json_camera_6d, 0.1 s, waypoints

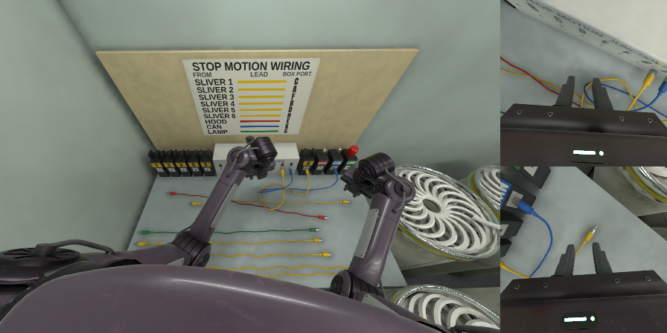R 397 97 655, 19 46 87, 66 59 -46, 28. L 22 37 688, -9 41 91, 94 -26 21, 28. Base. Head 10 52. Camera 680, 0 -61 -79
{"right": {"position": [0.397, 0.097, 0.655], "rotation": [0.725, -0.662, 0.191, 0.661, 0.591, -0.463], "gripper": 0.028}, "left": {"position": [0.022, 0.037, 0.688], "rotation": [-0.325, -0.874, 0.361, 0.942, -0.264, 0.209], "gripper": 0.028}, "base": [0.000, 0.000, 0.000], "head": [0.175, 0.906]}

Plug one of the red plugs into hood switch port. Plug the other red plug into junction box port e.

{"right": {"position": [0.384, 0.105, 0.651], "rotation": [0.780, -0.608, 0.150, 0.591, 0.636, -0.497], "gripper": 0.028}, "left": {"position": [-0.026, 0.044, 0.689], "rotation": [-0.455, -0.828, 0.326, 0.882, -0.369, 0.293], "gripper": 0.028}, "base": [0.000, 0.000, 0.000], "head": [0.170, 0.908]}
